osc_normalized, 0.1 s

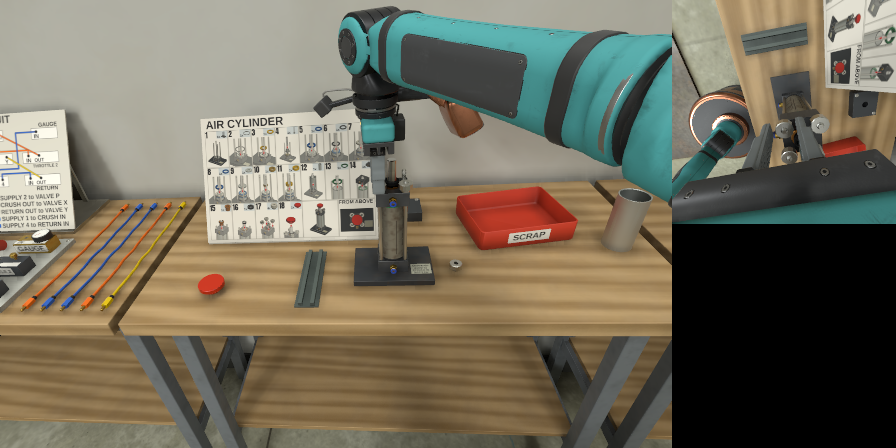R 564 169 222, 0 0 -100, 98 -18 0, 32. Base. Camera -18 317 539, 83 -10 -56, -17 -98 -9

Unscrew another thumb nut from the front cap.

[0.003, -0.005, -0.005, 0.000, 0.000, 0.000, 1.00, 0.000, 0.000, 0.000]
